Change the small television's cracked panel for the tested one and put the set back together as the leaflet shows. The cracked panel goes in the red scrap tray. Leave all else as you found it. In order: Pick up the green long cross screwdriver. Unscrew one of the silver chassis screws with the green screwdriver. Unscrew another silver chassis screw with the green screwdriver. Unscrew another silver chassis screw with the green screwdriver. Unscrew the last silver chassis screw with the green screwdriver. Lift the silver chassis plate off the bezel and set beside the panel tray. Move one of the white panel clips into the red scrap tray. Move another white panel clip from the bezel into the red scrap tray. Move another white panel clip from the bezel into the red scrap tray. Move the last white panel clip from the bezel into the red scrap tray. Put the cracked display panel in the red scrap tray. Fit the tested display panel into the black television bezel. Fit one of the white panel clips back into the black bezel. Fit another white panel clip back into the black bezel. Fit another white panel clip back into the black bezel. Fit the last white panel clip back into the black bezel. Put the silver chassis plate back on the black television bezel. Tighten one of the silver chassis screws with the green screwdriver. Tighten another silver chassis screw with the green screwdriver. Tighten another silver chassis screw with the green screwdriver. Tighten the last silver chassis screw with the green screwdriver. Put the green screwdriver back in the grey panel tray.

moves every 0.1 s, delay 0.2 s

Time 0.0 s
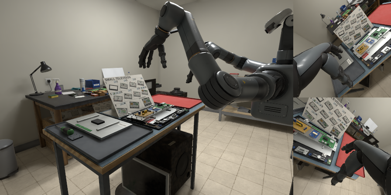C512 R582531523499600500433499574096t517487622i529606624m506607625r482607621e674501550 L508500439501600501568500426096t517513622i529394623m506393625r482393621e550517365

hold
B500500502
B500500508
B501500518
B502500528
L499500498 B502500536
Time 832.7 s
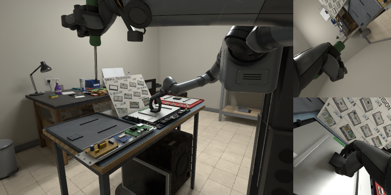C512 R513579525500600502421499561042t517517624i526576625m506575625r486543556e618522541 L450476349402513488511488401000t523464594i525456566m506462566r487462560e581479305

R501501500
hold
R500501500
R500502501
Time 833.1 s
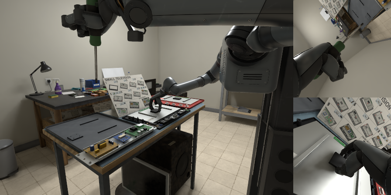C512 R513580525500600502421498561042t517517624i526575625m506575625r486543556e618523541 L450476348402513488511488401000t523464594i525456566m506462566r487462560e581479305

R500502501t503538488i499481496
R500501501
hold
R500502501
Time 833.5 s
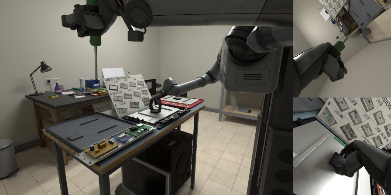C512 R514580525499600502421498561042t517517624i526575624m506575625r486543556e618523540 L450476348402513488511488401000t523465594i525456566m506462566r487462560e581479305

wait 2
R501500501499500499500
R501498500
R500495500
R500493500
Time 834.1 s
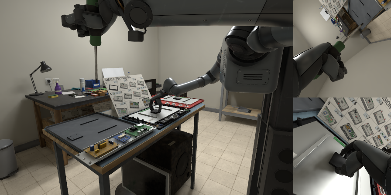C512 R514581525500600502421499561042t517517624i526575625m506575625r486543556e618523540 L450476348402513488511488401000t523465594i525456566m506462566r487462560e581479305

R501494499
hold
hold
R501499500500500499500
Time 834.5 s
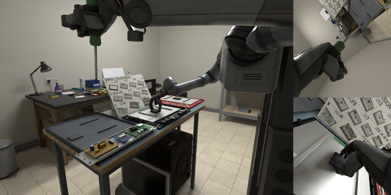C512 R514579525500600502421499561042t517517624i526575625m506575625r486543556e618523540 L450476349402513488511488401000t523465594i525456566m506462566r487462560e581479305

R501499500
R501500500
R501500500
R501500500
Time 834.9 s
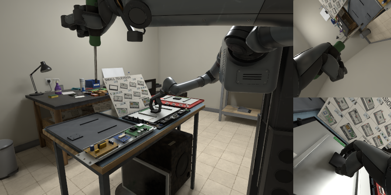C512 R514580525501600501421500561042t517517624i526575625m506575625r486543556e618523540 L450476349402513488511488401000t523465594i525456566m506462566r487462560e581479305

R501501500
R502501500e501497502
hold
hold
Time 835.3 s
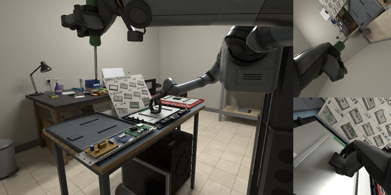C512 R514581525501600501421500561042t517517624i526575625m506575625r486543556e618523540 L450476349402513488511488401000t523465594i525456566m506462566r487462560e581479305

R501500500
hold
R501501501
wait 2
R500502500t501520496i499490498m500490497
R500501500t500499500i500499500m500499500
R500500500i500501500m500501500
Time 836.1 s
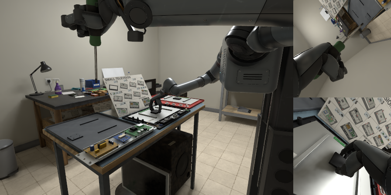C512 R514581525501600502421499561042t517517624i526575625m506575625r486543556e618523541 L450476348402513488511488401000t523465594i525456566m506462566r487462560e581479305

R500498500t500499500i500502500m500501500
R501494500t500499500i500502500m500502500
R501490500t500498500i500503500m500503500
R501488501t500492500i501507500m500508500r500498504
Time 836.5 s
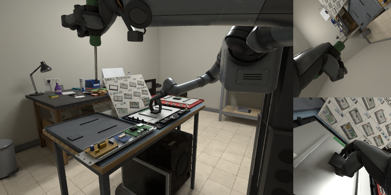C512 R514581525501600502421500561047t517514624i526577625m506577625r486543556e618523541 L450476349402513488511488401000t523465594i525456566m506462566r487462560e581479305

R501487503t500490500i501511500m500511500r500497506
R503487509500501501500t500493500i501507500m500508500r500497507
R506488515499502501500r500499506
R511490523499503500500r500500504
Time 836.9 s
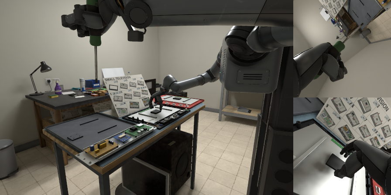C512 R514575526501600502421499561063t517507624i527586625m506586625r487541561e618521542 L450476348402513488511488401000t523465594i525456566m506462566r487462560e581479305

R514492530499504501500t500501500r500500503e517480508
R514493534499504501500
R514493537500504501500r500500501
R517494541500505501500
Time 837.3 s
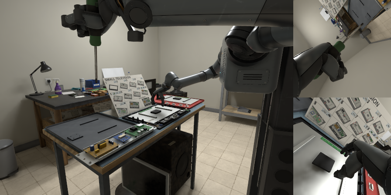C512 R519571537499600500424499565065t517506624i527587625m506588625r487540566e624514545 L450476348402513488511488401000t523465594i525456566m506462565r487462560e581479305

R519496543500505501500
R520499544501505500500
R520500544501505500500e514477502
R520500545501505501500e512477501
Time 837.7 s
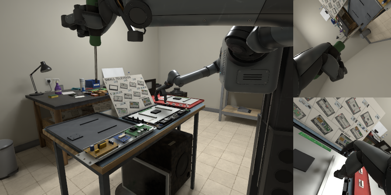C512 R526569555498600500429498570065t517506624i527587625m506588625r487540567e633504547 L450476348402513488510488401000t523465594i525456566m506462565r487462560e581479305

R519500545501505501500
R520500544500505500500
R520500543500505500500
R517502540501504501500
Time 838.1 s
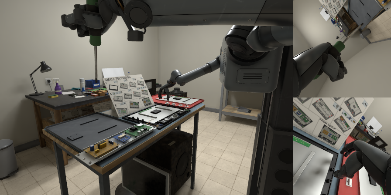C512 R535569574497600501434497575065t517506624i527587625m506588625r487540567e638495547 L450476348402513488511488401000t523465594i525456566m506462565r487462560e581479305

R513505535501503501500
R509506527
R506506519
R504505512
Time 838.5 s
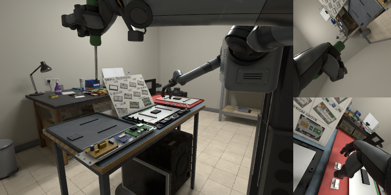C512 R542571591496600501438497579065t517506624i527587625m506588625r487540567e640492547 L450475348402513488511488401000t523465594i525456566m506462565r487462560e581479305

R503503508
hold
hold
R500500500
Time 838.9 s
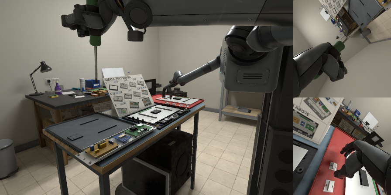C512 R543572596496600502438497579065t517506624i527587625m506588625r487540567e640493547 L450476348402513488511488401000t523465594i525456566m506462565r487462560e581479305

hold
hold
hold
R500501500
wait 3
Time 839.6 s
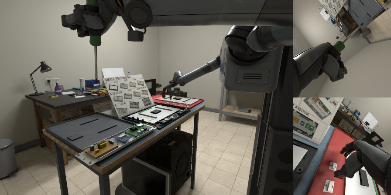C512 R543573596496600502438496579065t517506624i527587625m506588625r487540567e640494547 L450476348402513488511488401000t523465594i525456566m506462565r487462560e581479305

Rt500499500i500501500m500499499
R500500500t500496500i500505500m500486495
Rt500489500i501512500m500466480
Rt500484499i501512500m500460463
Rt500485498i501513499m500471460
hold
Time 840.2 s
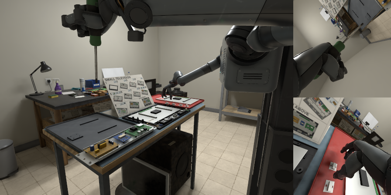C512 R543573596496600502438496579064t517499624i528595625m506564614r487540567e640494547 L450476348402513488511488401000t523464594i525456566m506462565r487462560e581479305

hold
Rm500499494
Rm500500495
R500501500t500505501i499490501
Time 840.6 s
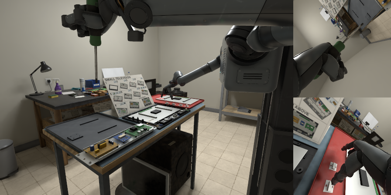C512 R543573596496600502438496579071t516488622i529605624m506544579r487540567e640494547 L450476348402513488511488401000t523464594i525456566m506462565r487462560e581479305

R500502500t500511502i498485501
R500504500i498485501
R500506500t500512501i499488500
R500507500t500511500i499488500
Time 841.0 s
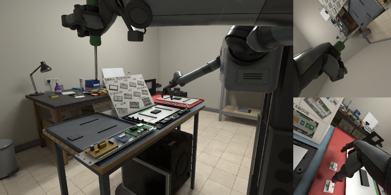C512 R543573596496600502438496579058t517494623i528593625m506544575r487540567e639494547 L450476348402513488511488401000t523464594i525456566m506462565r487462560e581479305

R501507500t500510500i499489500
R501507500t500510500i499488500
R501507499t500510500i499489500
R500508499t500509500i499495500
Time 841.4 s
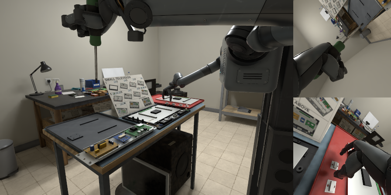C512 R543577596496600502438497579038t517507624i526579625m506544575r487540567e639497546 L450476348402513488511488401000t523464594i525456566m506462565r487462560e581479305

R500509500t500508500i500496500
R500509500t500508500
R501509500t500501499i499494499e498504500
R501508500t501513497i499484496m500500498r500500498
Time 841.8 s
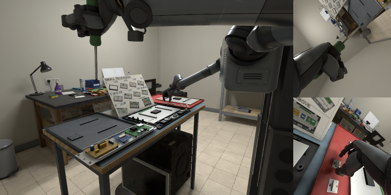C512 R543580596496600502438496579024t517517624i526571625m506544575r487540567e639500546 L450476348402513488511488401000t523464594i525456566m506462565r487462560e581479305

R500506500t500503500i500501500m500500501r500501500
R499505499t501508499i500496499m500500499r500500499
Rt500498501i501509502m500500501r500500501
R500502500
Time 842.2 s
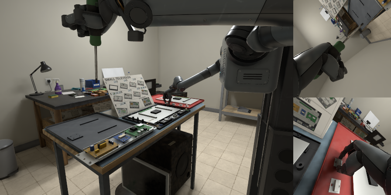C512 R544583596496600502438497579013t517524623i525564624m506544574r487540566e638502546 L450476348402513488511488401000t523464594i525456566m506462565r487462560e581479305

hold
Rt500497501i500502500
hold
hold
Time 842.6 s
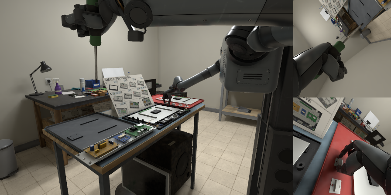C512 R543584596496600502438496579016t517524623i526570625m506544575r487540567e638502546 L450476348402513488511488401000t523464594i525456566m506462565r487462560e581479305

Rt500497501
Rt500504500i499496500
Rt500505500
Rt500505500i499496500
Rt500506500i499495500
Rt501506500i500495500
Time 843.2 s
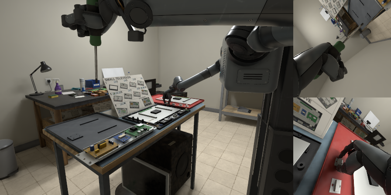C512 R543583596496600502438497579013t516526624i525567625m506544575r487540567e638502546 L450476348402513488511488401000t523465594i525456566m506462565r487462560e581479305

Rt501507499i500495500
Rt501505499i500498500
Rt501509497i500495498m500500498r500500499
Rt501513497i499491497m500500497r500500497
hold
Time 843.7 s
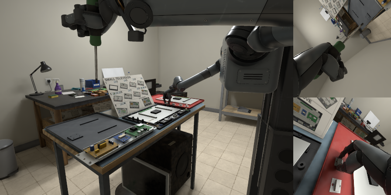C512 R543583596496600501438497579010t516527624i525563625m506544575r487540567e638502546 L450476348402513488511488401000t523465594i525456566m506462565r487462560e581479305

Rm500500497r500500497
Rt502512497m500500497r500500497
Rm500500497
Rm500500497r500500497
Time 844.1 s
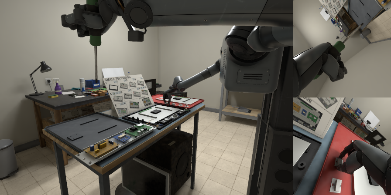C512 R543583595496600501438497579009t516528624i525563625m506544572r487540564e638502546 L450476348402513488511488401000t523465594i525456566m506462565r487462560e581479305

hold
Rm500500497r500500497
hold
R501501502m500500497r500501498
R501499502
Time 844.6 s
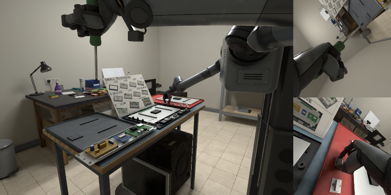C512 R543584595496600501438497579009t516528624i525563625m506544567r487540559e638502546 L450476348402513488511488401000t523464594i525456566m506462565r487462560e581479305

R500496501
R500492500m500501498r500501499
R500490498
R498489497
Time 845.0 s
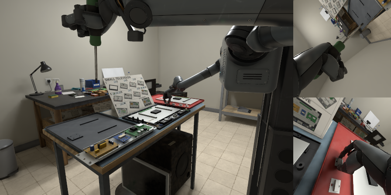C512 R543583596496600502438497579008t515529624i525563625m506544565r487541558e638501546 L450476349402513488511488401000t523464594i525456566m506462565r487462560e581479305

R496488494
R493487489
R488486483
R483486478
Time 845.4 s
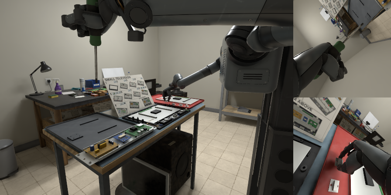C512 R542577594496600502438496579009t515529624i525563625m506545563r487542557e639498546 L450476348402513488511488401000t523464594i525456566m506462565r487462560e581479305

R477488473500501499500
R472493469500502499500
R467495466500502500500
R466497463499502501500e477522500
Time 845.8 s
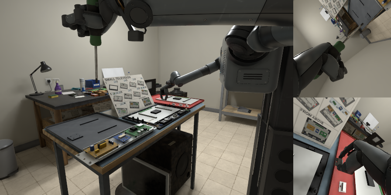C512 R534572583497600502439497579009t515529624i525563625m506545563r487542557e637499547 L450475348402513488511488401000t523464594i525456566m506462565r487462560e581479305

R467497462e474521499
R467498460500501500500e471523496
R467499461e468523494
R467501462e467522493
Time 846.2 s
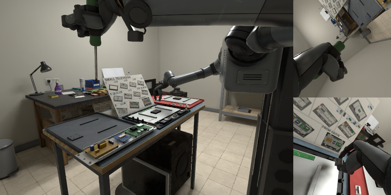C512 R519571567496600501441497581009t515529624i525563625m506545563r487542557e627509546 L450476349402513488511488401000t523464594i525456566m506462565r487462560e581479305

R467502462e466520491
R466500462
R465500463
R463501462
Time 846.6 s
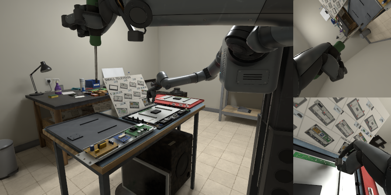C512 R505571550497600502442497581009t515529624i525563625m506545563r487542557e613518543 L450476349402513488511488401000t523464594i525456566m506462565r487462560e581479305

R464501462
R466500464e462507482
R469501467t503510498i499490497r500501499e465504483
R473503472e470503483
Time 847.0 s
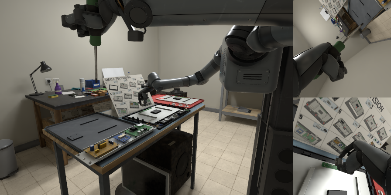C512 R489571534497600502442497581009t515529624i525563625m506545563r487542557e595525536 L450476348402513488511488401000t523464594i525456566m506462565r487462560e581479305

R477504478
R480505483
R483506486
R484505488
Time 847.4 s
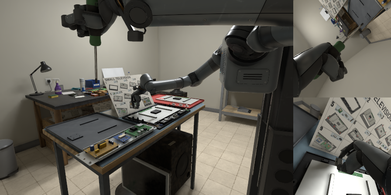C512 R477572522497600502442497581009t516529624i525563625m506545563r486543556e581526528 L450476348402513488511488401000t523464594i525456566m506462565r487462560e581479305

R487504491
R492505494
R496507497
R499506500
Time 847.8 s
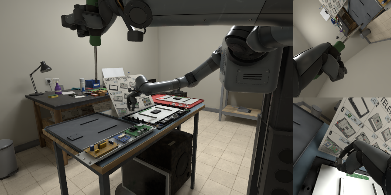C512 R471575518497600502442497581009t516529624i525563625m506545563r486543556e574527523 L450476348402513488511488401000t523464594i525456566m506462565r487462560e581479305

R500504501
R501504500
hold
hold
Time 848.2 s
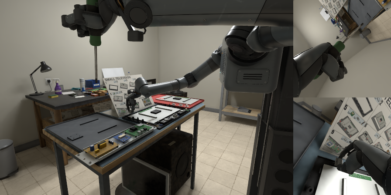C512 R470577517496600502442497581009t516529624i525563625m506545563r486543556e574527522 L450476349402513488511488401000t523464594i525456566m506462565r487462560e581479305

hold
R501501500
R501502500500499500500
R501502499
R501502499500499500500
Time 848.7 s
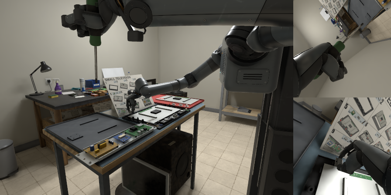C512 R470578517496600502442497581009t516529624i525563625m506545563r486543556e574528521 L450476348402513488511488401000t523465594i525456566m506462565r487462560e581479305

R501502499
R500502500
R500502500
R500502500
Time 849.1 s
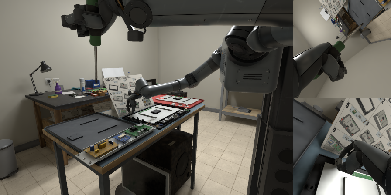C512 R471579517496600502441497580009t516529624i525563625m506545563r486543556e574528521 L450476348402513488511488401000t523465594i525456566m506462565r487462560e581479305

hold
R501501500
R501501500
R500502500
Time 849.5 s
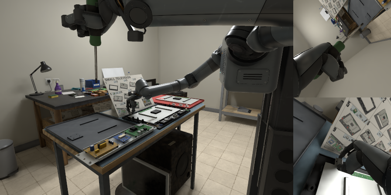C512 R471580517496600502440497580009t516529624i525563625m506545563r486543556e574528521 L450476348402513488511488401000t523465594i525456566m506462565r487462560e581479305

hold
hold
hold
hold
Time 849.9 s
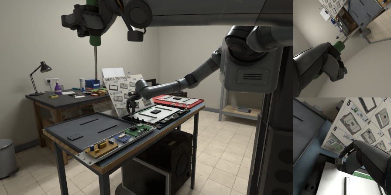C512 R471581517496600502440497580009t516529624i525563625m506545563r486543556e574528521 L450476348402513488511488401000t523465594i525456566m506462565r487462560e581479305

R501501500
R501503500
R500503500
R500504500
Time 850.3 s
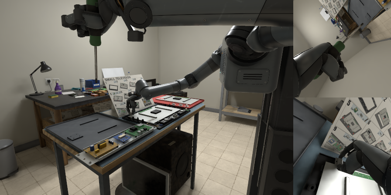C512 R471581517496600502440497580009t516529624i525563625m506545563r486543556e574528521 L450476348402513488511488401000t523465594i525456566m506462565r487462560e581479305

hold
R501504500
R501505500
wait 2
R501504500t503508498i499492497
Rt502506499i499494498m500500501r500500501
R501503500t502505499i499495498m500499502r500499502
R500502500m500499503r500499503
R500501500t502504499i500496499m500499504r500499503
